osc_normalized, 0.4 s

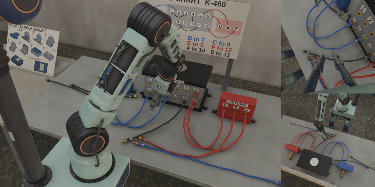R 473 -70 999, 6 25 -97, 97 -23 0, 31. Base. Camera -427 -351 1782, 74 29 -61, 37 -93 0

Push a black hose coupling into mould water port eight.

[-0.314, 0.197, -0.006, 0.004, -0.005, 0.672, 0.55, 0.000, 0.000, 0.000]
